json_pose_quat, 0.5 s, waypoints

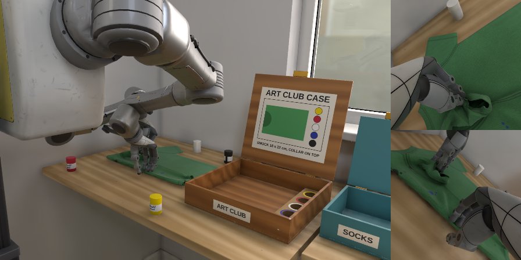R 508 222 28, 0 0 -100, 98 17 0, 23, tips 15 31 134, 25 70 135, 6 70 136, -11 70 132. L 634 361 33, -38 -4 -92, -92 -9 38, 0, tips 17 -44 135, 27 -53 136, 3 -53 136, -11 -51 131. Base. Camera -254 -667 471, 74 62 -25, 65 -76 2
{"right": {"position": [0.508, 0.222, 0.028], "rotation": [0.001, 0.642, 0.766, 0.002], "gripper": 0.023, "thumb": [0.015, 0.031, 0.134], "index": [0.025, 0.070, 0.135], "middle": [0.006, 0.070, 0.136], "ring": [-0.011, 0.070, 0.132]}, "left": {"position": [0.634, 0.361, 0.033], "rotation": [0.145, 0.725, -0.660, -0.130], "gripper": 0.000, "thumb": [0.017, -0.044, 0.135], "index": [0.027, -0.053, 0.136], "middle": [0.003, -0.053, 0.136], "ring": [-0.011, -0.051, 0.131]}, "base": [0.000, 0.000, 0.000]}

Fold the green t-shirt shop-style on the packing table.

{"right": {"position": [0.504, 0.222, 0.027], "gripper": 0.022, "thumb": [0.016, 0.031, 0.134], "index": [0.025, 0.069, 0.135], "middle": [0.006, 0.070, 0.135]}, "left": {"position": [0.623, 0.359, 0.031], "rotation": [0.158, 0.721, -0.659, -0.146], "thumb": [0.023, -0.084, 0.113], "index": [0.018, -0.031, 0.124], "middle": [0.005, -0.041, 0.129], "ring": [-0.011, -0.052, 0.131]}}
